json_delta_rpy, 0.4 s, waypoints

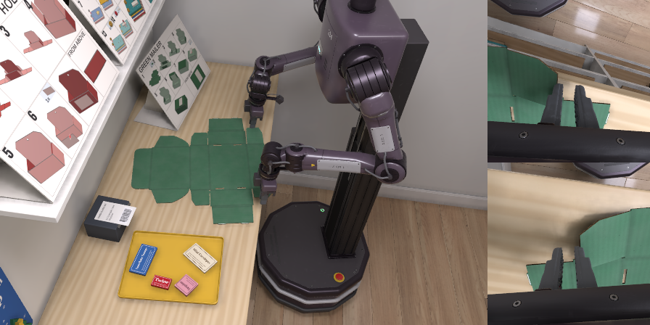R 306 -200 40, 7 -6 -100, 1 100 -6, 14. L 307 186 40, 7 5 -100, 0 100 5, 14. Base. Camera 529 1224 1349, -9 -68 -73, -100 9 5

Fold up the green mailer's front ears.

{"right": {"position": {"x": -1.9, "y": 38.7, "z": 32.5}, "rotation": {"roll": 1.3, "pitch": -5.7, "yaw": 0.1}, "grip": 0.14}, "left": {"position": {"x": -1.6, "y": -36.9, "z": 33.3}, "rotation": {"roll": -1.2, "pitch": -6.1, "yaw": -0.1}, "grip": 0.14}}
